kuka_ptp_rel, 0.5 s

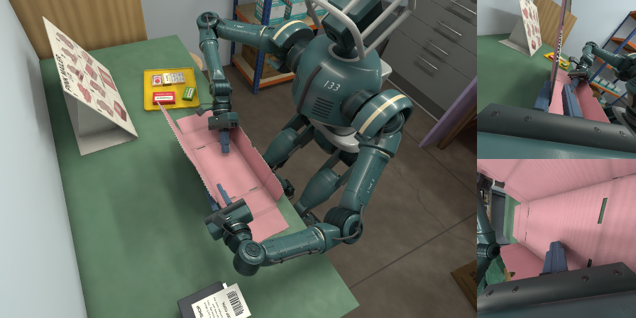R joints 85 60 -104 130 -112 26 -114, 396 -66 18, 31 73 -61, 32 -69 -65, 0. L joints 55 28 -31 63 125 -90 -60, 547 120 127, -15 -98 -13, -96 11 25, 23. Torso joints 259. Base. Camera 767 487 823, -38 -49 -79, -84 54 7

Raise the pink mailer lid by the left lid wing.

L: PTP_REL {A1 0.43, A2 -0.03, A3 -0.74, A4 -1.09, A5 -0.74, A6 2.54, A7 6.38}
L: GRIP(24.3)
